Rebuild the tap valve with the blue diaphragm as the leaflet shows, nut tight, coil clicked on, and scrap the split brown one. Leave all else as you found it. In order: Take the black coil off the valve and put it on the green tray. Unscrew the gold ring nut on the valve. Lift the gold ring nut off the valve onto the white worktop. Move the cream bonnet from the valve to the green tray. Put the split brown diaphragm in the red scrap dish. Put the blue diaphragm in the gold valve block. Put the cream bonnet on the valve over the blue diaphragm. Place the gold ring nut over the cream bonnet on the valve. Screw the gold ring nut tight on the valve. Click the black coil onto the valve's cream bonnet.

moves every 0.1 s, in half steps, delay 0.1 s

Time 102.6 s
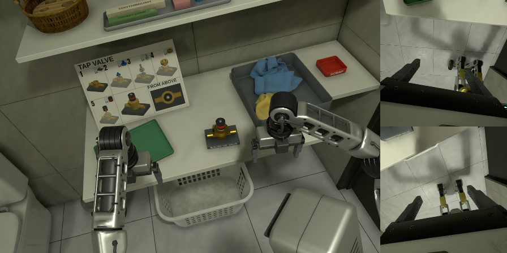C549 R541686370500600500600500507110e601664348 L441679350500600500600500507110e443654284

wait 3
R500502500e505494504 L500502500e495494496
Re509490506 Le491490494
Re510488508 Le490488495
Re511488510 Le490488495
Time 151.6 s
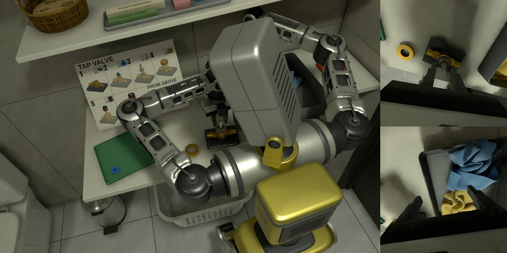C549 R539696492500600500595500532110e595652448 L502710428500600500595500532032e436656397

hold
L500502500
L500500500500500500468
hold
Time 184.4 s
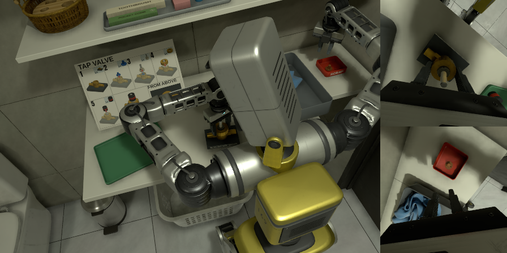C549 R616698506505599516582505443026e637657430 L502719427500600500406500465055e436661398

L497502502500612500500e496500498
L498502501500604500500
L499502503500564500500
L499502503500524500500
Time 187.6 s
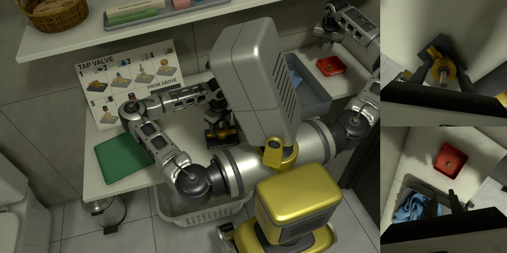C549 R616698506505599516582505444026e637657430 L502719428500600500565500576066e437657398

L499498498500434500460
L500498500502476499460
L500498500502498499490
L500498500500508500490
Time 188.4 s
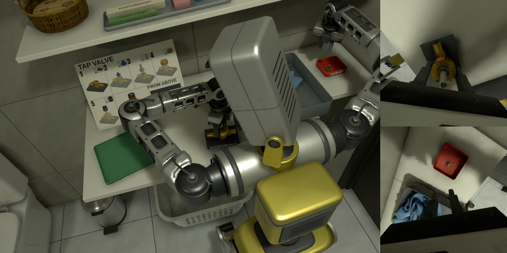C549 R616698506505599516582505443026e637657430 L502719428500600500560500580056e437658398

L500498500500610500500
L500498500500610500500
L499498498500612500500
L499498498500612500500e496500498
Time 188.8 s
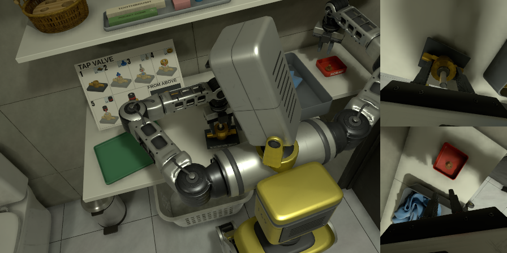C549 R616698506505599516582505443026e637657430 L502719428500600500599500511056e437659398

L499500498500610500500
L497500499500610500500
L497500499500612500500
L497500499500612500500e496500498
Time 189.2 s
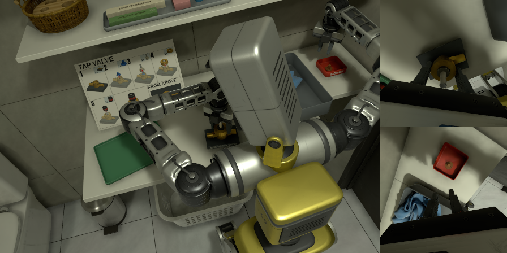C549 R616698506505599516582505443026e637657430 L502719428500600500575500434056e437660398

L497500499500610500500
L497500499500610500500
L496500500500610500500
L496500500500610500500e499496498
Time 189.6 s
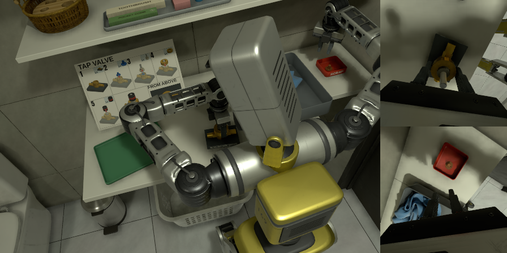C549 R616698506505599516582505444026e637657430 L502719428500600500513500401056e437660398

L497500502501610502500
L497500502501610502500
L497500502501612502500
L497500502501612502500
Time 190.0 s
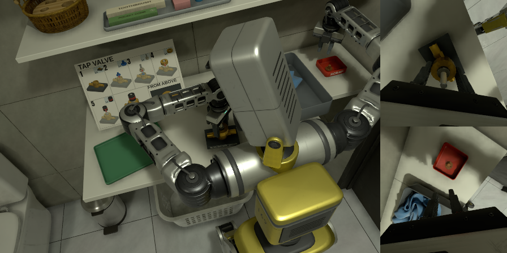C549 R616698506505599516582505444026e637657430 L502719427500600500436500423056e436660398

L498500504501610502500e500496500
L498498504501610502500
L498498504500610500500
L498498504500604500500
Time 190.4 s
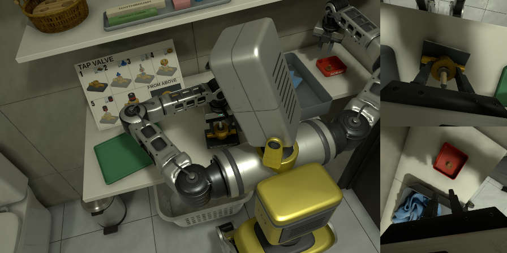C549 R616698506505599516582505444026e637657430 L502719427500600500400500506056e436661398

L498498504503566501500
hold
hold
hold
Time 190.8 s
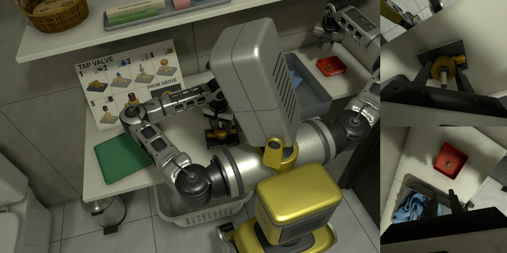C549 R616698506505599516582505444026e637657430 L502719427500600500410500544056e436662398

L499498503500500500514
L499498503500500500510
hold
hold
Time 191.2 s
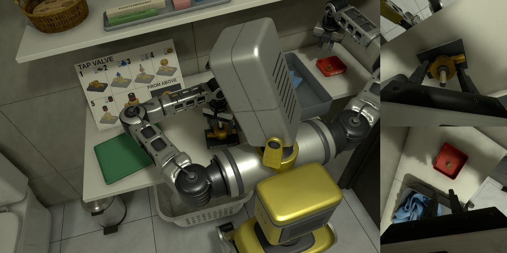C549 R616698506505599516582505444026e637657430 L502719428500600500410500544069e436662398

L500500500500474500500
L500500500500430500500e500494500
L500500500500400500500
L500500500500390500500
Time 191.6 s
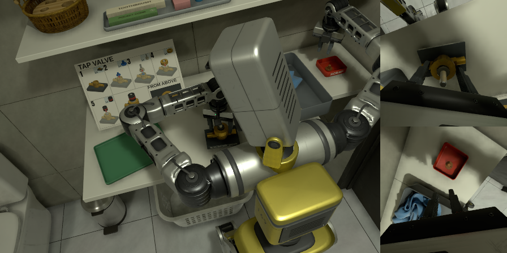C549 R616698506505599516582505444026e637657430 L502719428500600500401500512066e436661398

L500500500500390500500e500496500
L500500500500390500500
L500500500500390500500
L500500500500388500500e503492501
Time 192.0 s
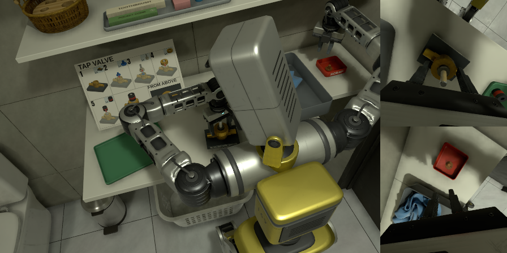C549 R616698506505599516582505443026e637657430 L502719428500600500424500435066e436661398

L500498500500388500500
L500498500500390500500
L500500500500390500500
L500502500500390500500
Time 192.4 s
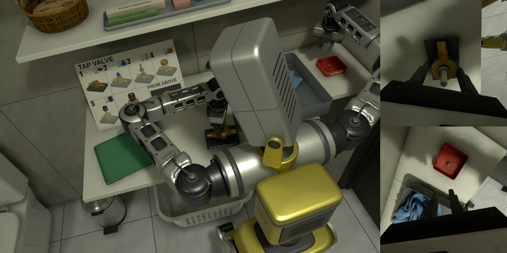C549 R616698506505599516582505443026e637657430 L502719428500600500496500400066e436660397

L500500500500390500500e500494500
L500500500500388500500
L500500500499388498500
L502500499499390498500e503494501
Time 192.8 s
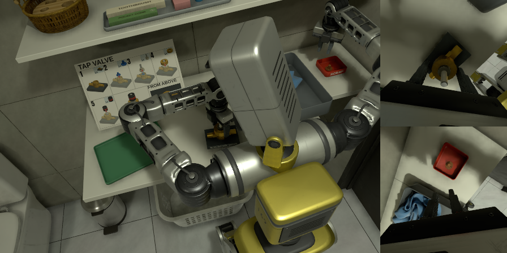C549 R616698506505599516582505444026e637657430 L502719428500600500571500430066e436659398

L500500500500390500500
L500500500500390500500
L500500500500390500500
L500500500500388500500e500494500
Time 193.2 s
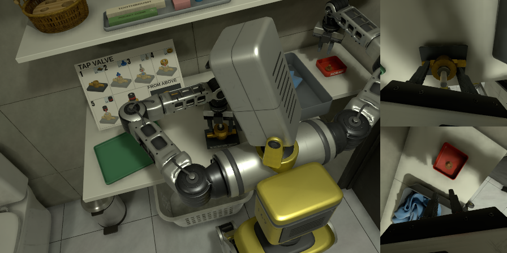C549 R616698506505599516582505443026e637657430 L502719428500600500600500494066e437658398

L500500500500388500500
L500500500500390500500e499488498
L500502500500390500500
L500500500500390500500
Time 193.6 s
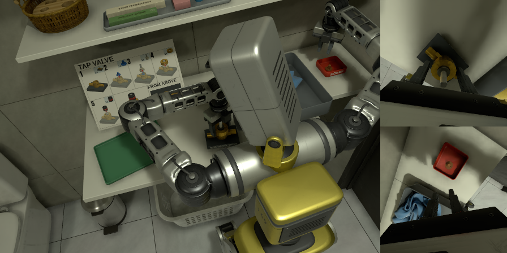C549 R616698506505599516582505443026e637657430 L502719428500600500572500569066e437657398

L499500498500414500460
L500500500500458500460
L500500500500488500460
L500500500500498500490
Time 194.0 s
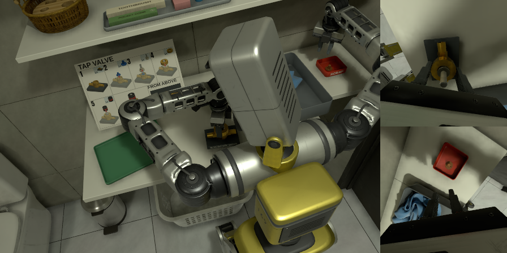C549 R616698506505599516582505443026e637657430 L502719428500600500520500598055e437657398

L500500500500526500490
L500500500500570500490
L500500500500600500500e500500500
L500500500500610500500
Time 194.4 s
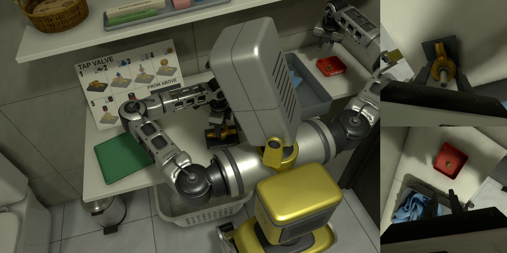C549 R616698506505599516582505444026e637657430 L502719428500600500542500591055e437657398

L500500500500610500500
L500500500500610500500
L499500498500610500500e496502498
L499500498500612500500
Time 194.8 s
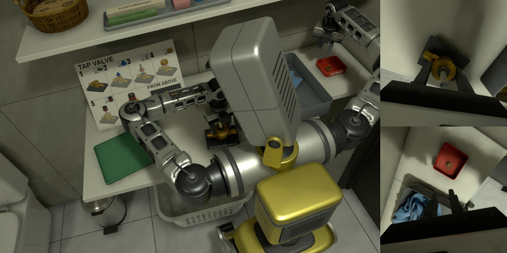C549 R616698506505599516582505444026e637657430 L502719428500600500595500531055e437658398

L499500498500612500500
L499500498500610500500
L499500498500610500500e500502500
L497500499500612500500
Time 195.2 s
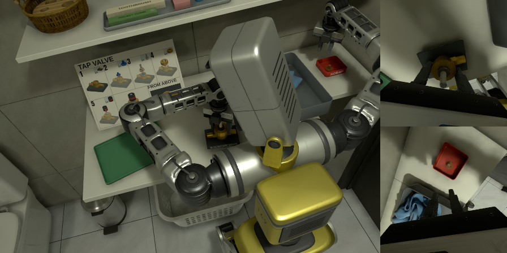C549 R616698506505599516582505443026e637657430 L502719428500600500587500451055e436659398

L497500499500612500500
L497500499500610500500e503500501
L497500499501610502500
L497500499501610502500
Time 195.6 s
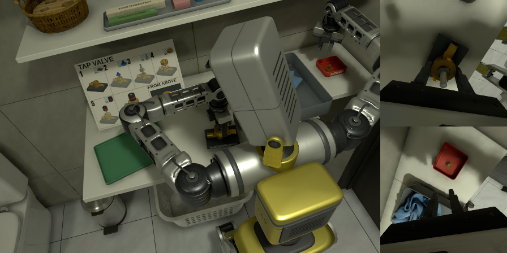C549 R616698506505599516582505443026e637657430 L502719428501600500523500403055e436660398

L497500499501612502500
L496500500501612502500e500498500
L496500500501610502500
L496500500501610502500
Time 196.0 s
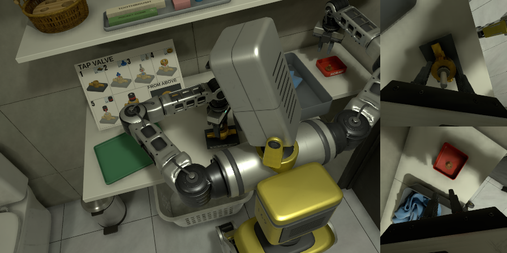C549 R616698506505599516582505444026e637657430 L502719427500600500444500417055e436661398

L497500502501610502500
L498500501500610500500e500500500
L498500501500610500500
L498500501500612500500
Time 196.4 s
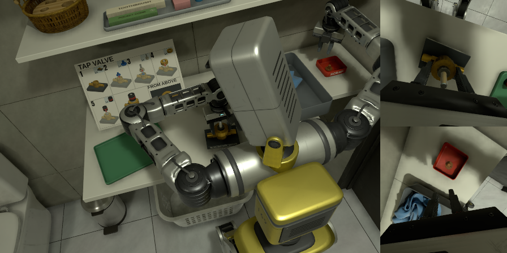C549 R616698506505599516582505444026e637657430 L502719427500600500400500495055e436661398

L498500501502588499500
L498500501502542499500
hold
L498500501500500500500
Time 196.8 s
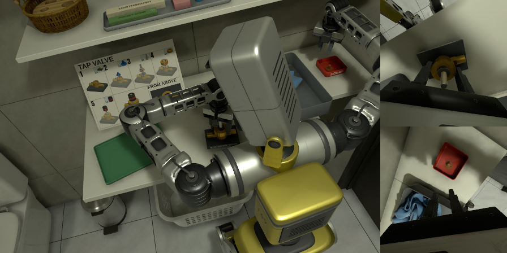C549 R616698506505599516582505443026e637657430 L502719427500600500410500543055e436662398

hold
L498500501500500500514
L498500501500500500511
hold
hold
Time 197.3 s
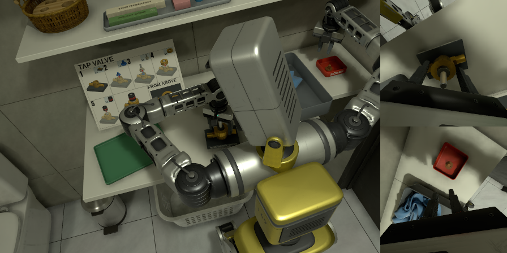C549 R616698506505599516582505444026e637657430 L502719428500600500410500544066e436662397

L500500500500474500500e500494500
L500500500500432500500
L500498500500404500500
L501500502500394500500e500494500
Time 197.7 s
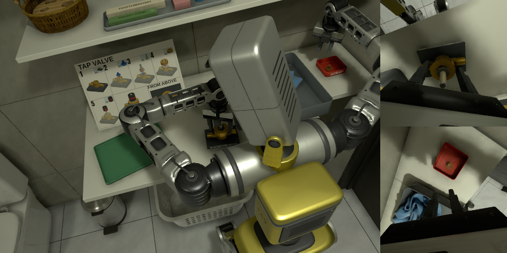C549 R616698506505599516582505444026e637657430 L502719428500600500401500513066e436661397

L501500502500392500500
L500500500500392500500
L500500500500392500500
L500500500500392500500e500496500
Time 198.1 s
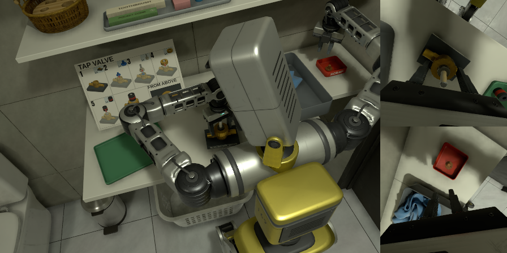C549 R616698506505599516582505443026e637657430 L502719428500600500422500438066e436661398

L502500499500394500500
L502500499500394500500
L500500500500392500500e500494500
L500500500499392498500
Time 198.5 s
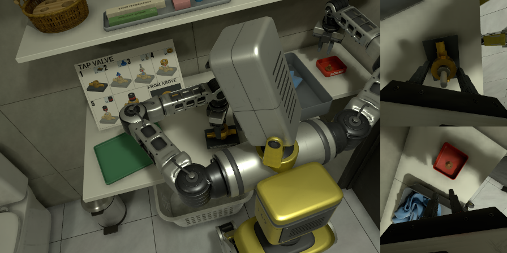C549 R616698506505599516582505443026e637657430 L502719428500600500480500402066e436661398

L500500500499392498500
L500502500500392500500e500496500
L500500500500392500500
L502500499500392500500
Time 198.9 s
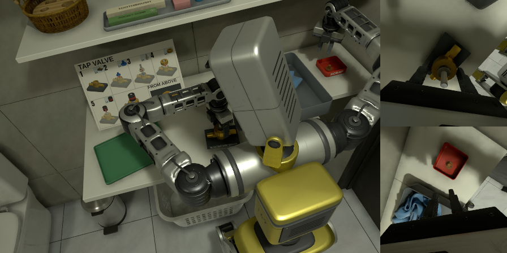C549 R616698506505599516582505444026e637657430 L502719428500600500565500424066e436659398

L500500500500392500500e500496500
L500500500500394500500
L500498500500394500500e499490498
L500500500500392500500
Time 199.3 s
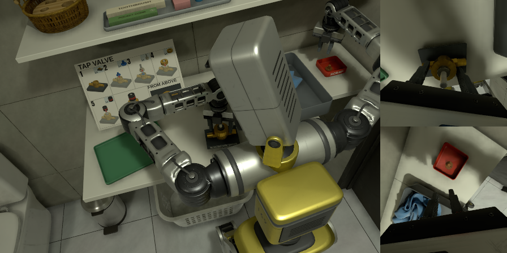C549 R616698506505599516582505444026e637657430 L502719428500600500599500484066e437659398

L500500500500392500500
L500500500499392498500
L500500500499392498500e499492498
L500500500500392500500
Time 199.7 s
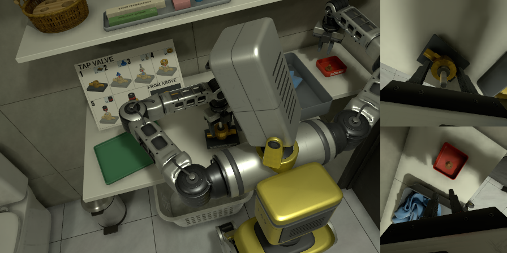C549 R616698506505599516582505443026e637657430 L502719428500600500574500568066e437657398

L500500500501416502460
L500500500500460500460
L500500500500490500460
L500500500500500500490
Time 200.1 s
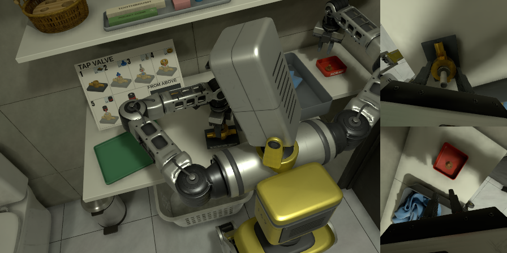C549 R616698506505599516582505443026e637657430 L502719428500600500534500594055e437657398

L500500500500524500490
L500500500500568500490
L500500500500598500500
L500500500500608500500e500500500
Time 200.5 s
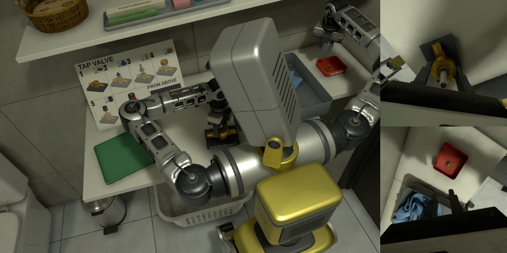C549 R616698506505599516582505444026e637657430 L502719428500600500562500578055e437658398

L500500500500608500500
L500500500500608500500
L500500500500608500500
L500500500500610500500e500500500
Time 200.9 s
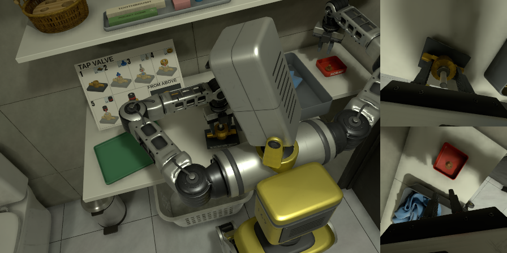C549 R616698506505599516582505444026e637657430 L502719428500600500600500510055e437659398

L500500500500610500500
L500500500500608500500
L500500500500608500500
L498500501500608500500
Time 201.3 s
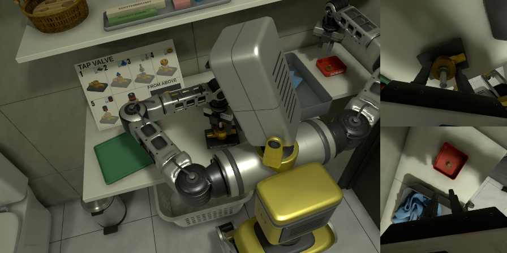C549 R616698506505599516582505443026e637657430 L502719428500600500582500442055e437659398

L498500501500608500500e496498498
L498500501500608500500
L498498501500610500500
L498498501500610500500
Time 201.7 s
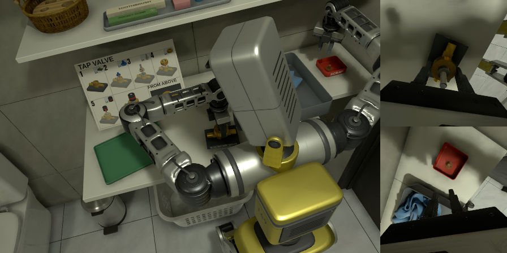C549 R616698506505599516582505443026e637657430 L502719427500600500505500400055e436660398

L498498501500608500500
L498498501500608500500e503496501
L498498501500608500500
L498498501501608502500
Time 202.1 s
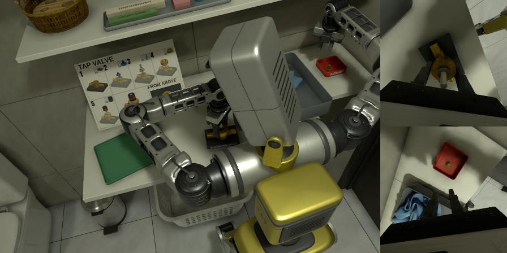C549 R616698506505599516582505443026e637658430 L502719427500600500431500428055e436661398

L498498501501600502500
L498500501501582502500
L498500501500560500500e500496500
L498500501500540500500
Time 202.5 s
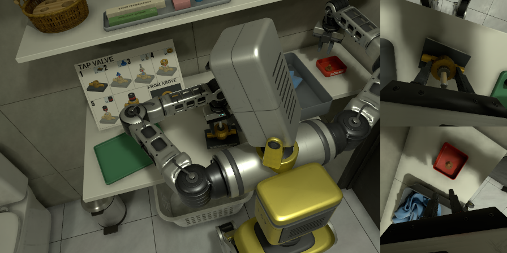C549 R616698506505599516582505444026e637657430 L502720427500600500401500487055e436661398

L498500501500528500500
L497500499500524500500
L497500499500520500500
hold
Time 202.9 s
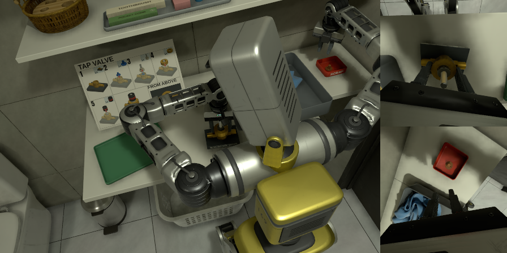C549 R616698506505599516582505443026e637657430 L502720428500600500400500505055e436661398

hold
L500500500500500500500
hold
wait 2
L500500500500500500517
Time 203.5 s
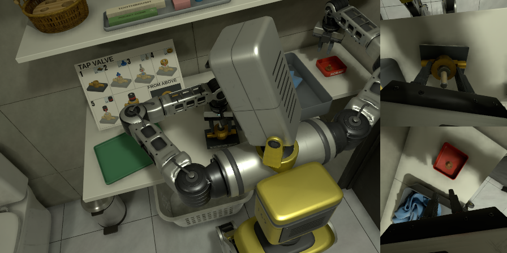C549 R616698506505599516582505444026e637657430 L502720428500600500400500509055e436661398

hold
hold
L500500500
hold
L500486500500490500500
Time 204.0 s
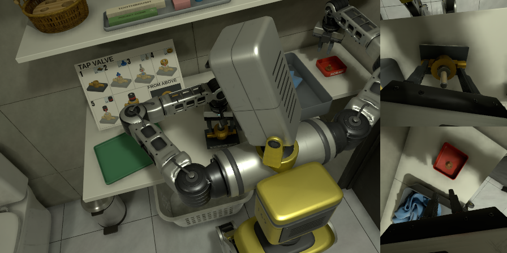C549 R616698506505599516582505443026e637657430 L502720428500600500400500509072e436661398

L498466501500474500500
L497446499500466500500
L494432499500462500500
L479428496500462500500
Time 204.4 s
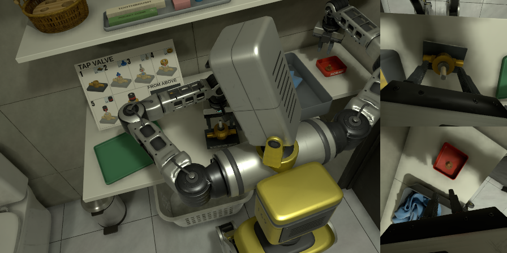C549 R616698506505599516582505443026e637657430 L502711428500600500400500490072e436656397

L459436495500464500484
L433464490500464500500
L411494484498462501500e441498438
L401510481498462501500e440504429
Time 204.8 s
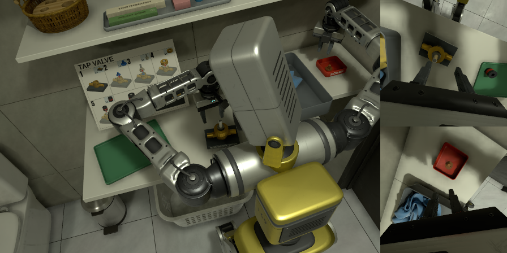C549 R616698506505599516582505444026e637657430 L493700427500600501406501466056e430652391

L401512484500464500500e445508426
L402510485500464500500
L403510487498464501500
L400512486498464501500
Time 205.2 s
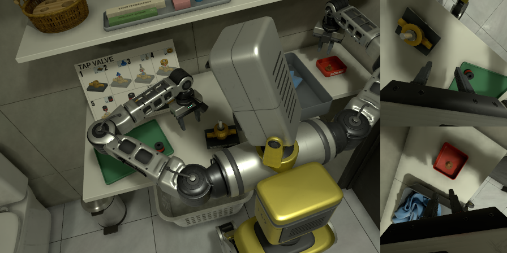C549 R616698506505599516582505444026e637657430 L472702423501600500419501441056e418654375

L397514486501464502500
L399518485501462502500
L407524487500462500500
L431538491500464500500e489512455
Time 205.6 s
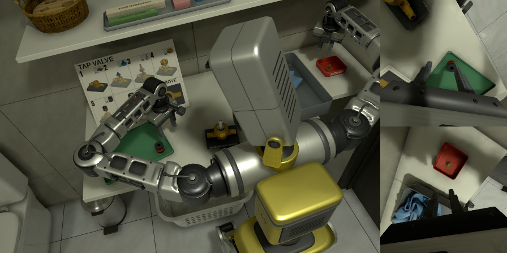C549 R616698506505599516582505444026e637657430 L447706419500600500441500419056e410659356

L459556495498464501500e493510474
L482554497498464501500e498514492
L494544499500464500500
L500526500501476502500
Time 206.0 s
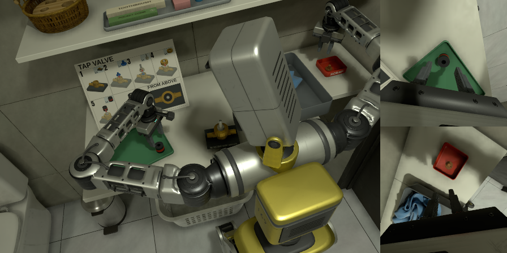C549 R616698506505599516582505444026e637657430 L439717418500600500465500406056e409662353

L502510499501490502500
hold
L500500500
hold
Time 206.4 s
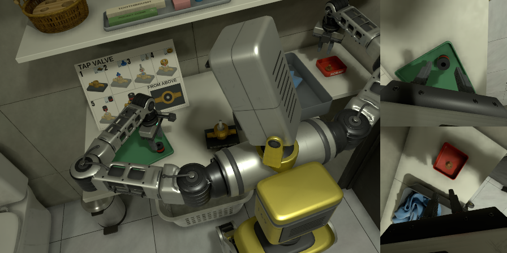C549 R616698506505599516582505444026e637657430 L440719418500600500473500404056e409662353

L498514501
L499530503
L501542502
L502548499
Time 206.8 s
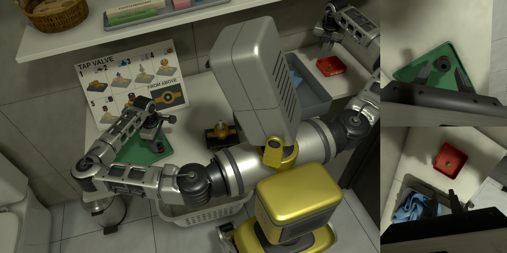C549 R616698506505599516582505443026e637657430 L439723419500600500473500404056e409663353

L499538498
L498522501
L500508500
hold
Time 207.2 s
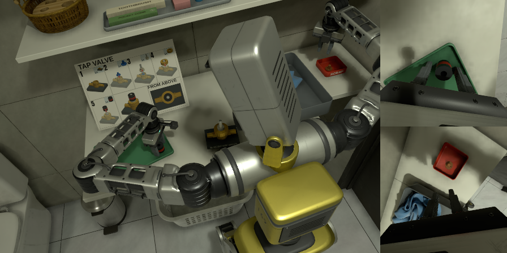C549 R616698506505599516582505443026e637657430 L439730418500600500473500404056e409666353

L500500500
L500500500500500500460
L500500500500500500460
L500500500500500500460
L500500500500500500490
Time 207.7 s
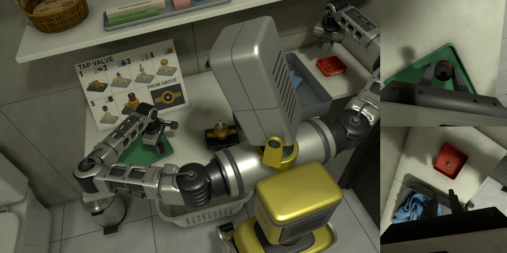C549 R616698506505599516582505443026e637657430 L439730418500600500473500404035e409666353

L500500500500500500490
L500500500500500500490
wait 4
L500480500
L499458498500496500500
L499432498500478500500
